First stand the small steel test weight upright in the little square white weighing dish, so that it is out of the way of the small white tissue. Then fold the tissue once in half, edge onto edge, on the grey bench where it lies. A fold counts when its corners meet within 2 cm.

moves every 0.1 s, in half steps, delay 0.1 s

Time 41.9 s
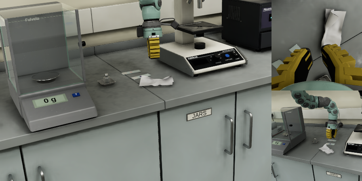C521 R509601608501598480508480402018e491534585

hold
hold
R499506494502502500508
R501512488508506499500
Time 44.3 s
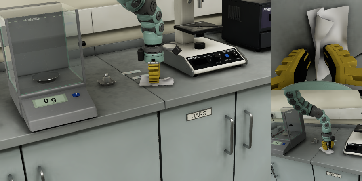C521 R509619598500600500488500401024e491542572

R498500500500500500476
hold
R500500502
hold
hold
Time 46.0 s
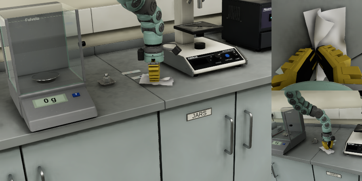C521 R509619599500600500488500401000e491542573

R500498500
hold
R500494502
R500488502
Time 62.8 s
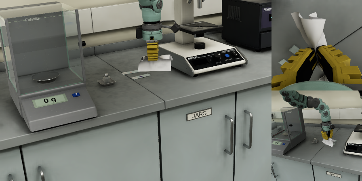C521 R509600599500600500488500401000e484532571

hold
hold
hold
hold
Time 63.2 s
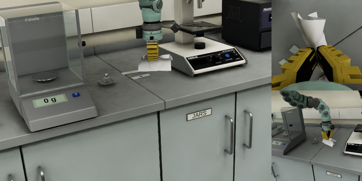C521 R509600599500600500488500401000e484532571

hold
hold
hold
hold
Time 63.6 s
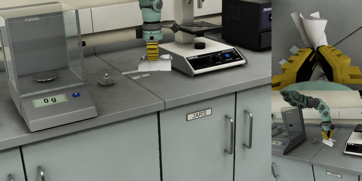C521 R509600599500600500488500401000e484532571

hold
hold
hold
hold
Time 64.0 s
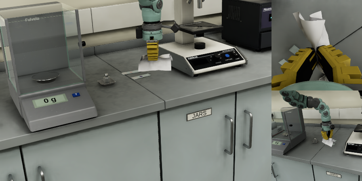C521 R509600599500600500488500401000e484532571

hold
hold
hold
hold
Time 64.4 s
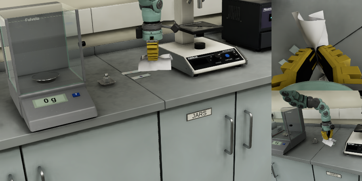C521 R509600599500600500488500401000e484532571

hold
hold
hold
hold
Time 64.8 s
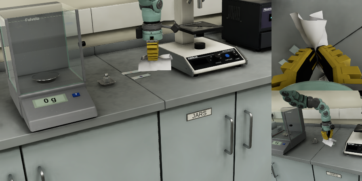C521 R509600599500600500488500401000e484532571

hold
hold
hold
hold
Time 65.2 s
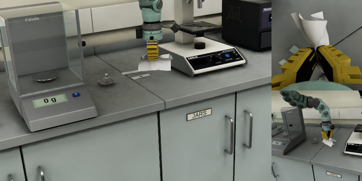C521 R509600599500600500488500401000e484532571

hold
hold
hold
hold
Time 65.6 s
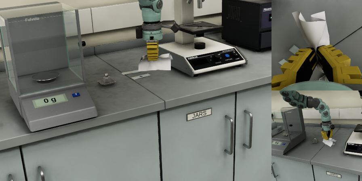C521 R509600599500600500488500401000e484532571

hold
hold
hold
hold
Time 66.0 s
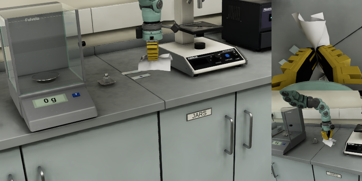C521 R509600599500600500488500401000e484532571

hold
hold
hold
hold
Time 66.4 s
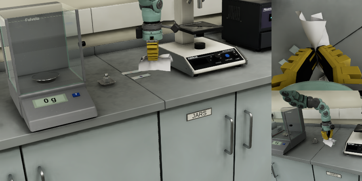C521 R509600599500600500488500401000e484532571

hold
hold
hold
hold
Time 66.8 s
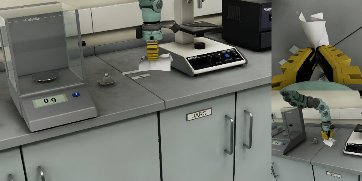C521 R509600599500600500488500401000e484532571

hold
hold
hold
hold
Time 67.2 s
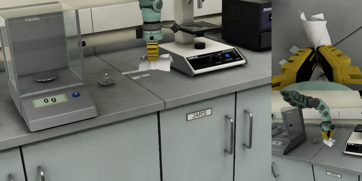C521 R509600599500600500488500401001e484532571

hold
hold
hold
hold
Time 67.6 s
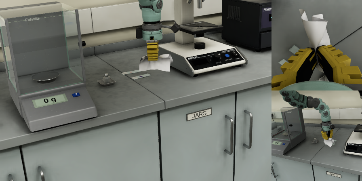C521 R509600599500600500488500401001e484532571

hold
hold
hold
hold
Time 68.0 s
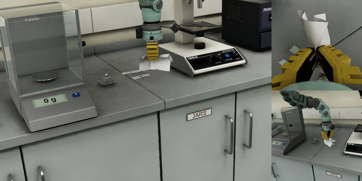C521 R509600599500600500488500401001e484532571

hold
hold
hold
hold
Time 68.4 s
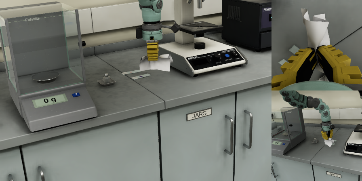C521 R509600599500600500488500401001e484532571

hold
hold
hold
hold
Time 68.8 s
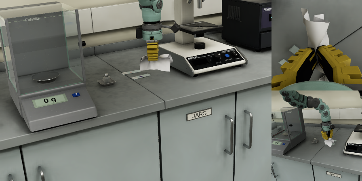C521 R509600599500600500488500401001e484532571

hold
hold
hold
hold
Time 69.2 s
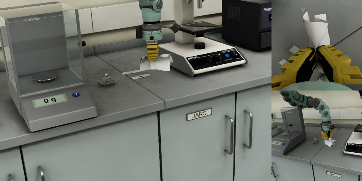C521 R509600599500600500488500401001e484532571

hold
hold
hold
hold
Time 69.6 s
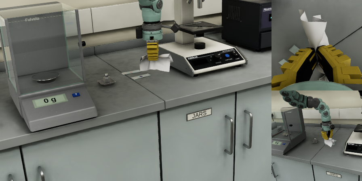C521 R509600599500600500488500401001e484532571

hold
hold
hold
hold
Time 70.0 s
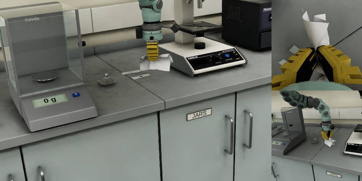C521 R509600599500600500488500401001e484532571

hold
hold
hold
hold
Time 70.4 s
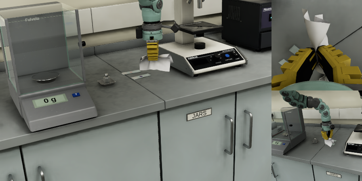C521 R509600599500600500488500401001e484532571

hold
hold
hold
hold
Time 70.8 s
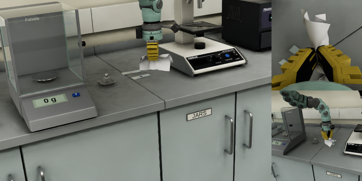C521 R509600599500600500488500401001e484532571

hold
hold
hold
hold
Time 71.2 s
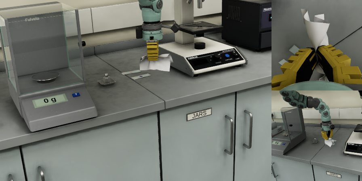C521 R509600599500600500488500401001e484532571

hold
hold
hold
hold
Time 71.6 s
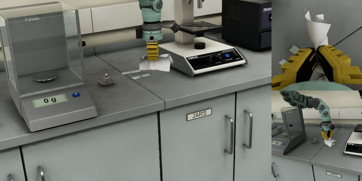C521 R509600599500600500488500401001e484532571

hold
hold
hold
hold
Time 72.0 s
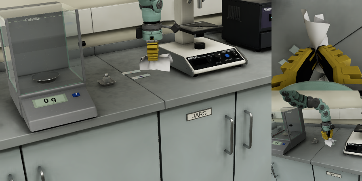C521 R509600599500600500488500401001e484532571

hold
hold
hold
hold
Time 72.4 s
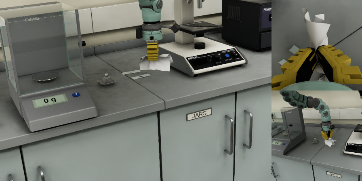C521 R509600599500600500488500401001e484532571

hold
hold
hold
hold
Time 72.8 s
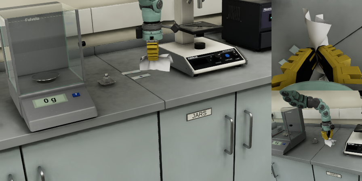C521 R509600599500600500488500401001e484532571

hold
R500500502e493492513
Re488486519
Re490486517
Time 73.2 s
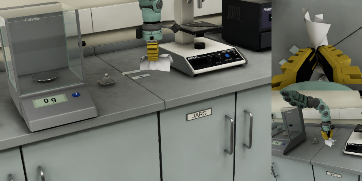C521 R509600600500600500487500401001e483530573

R500502500506498499500
R500504502512498499500
R500506500520498500500
R500508502528496499500
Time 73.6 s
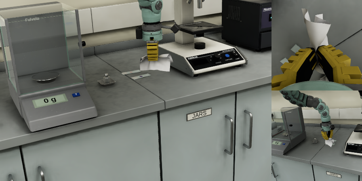C521 R509600600501600506488506401001e482530571

R500510502534496496500
R498512500536496498500
R500510500536496496500
R500510498536496496500
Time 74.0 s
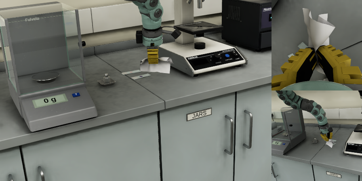C521 R509602600502595530492531405001e482534559

R495520487532496499500
R497530470528498499500
R499534454524500497500
R498536442516500498500
